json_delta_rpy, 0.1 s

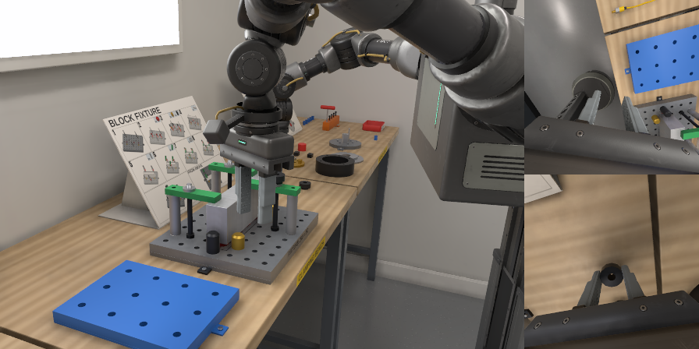R 476 -543 34, 0 -1 -100, -26 -97 1, 36. L 411 259 241, 0 0 -100, 76 -65 0, 39. Base. Camera 302 903 514, 14 -94 -32, -99 -16 3

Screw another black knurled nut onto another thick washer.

{"right": {"position": {"x": 0.1, "y": 0.3, "z": 23.3}, "grip": 0.23}}
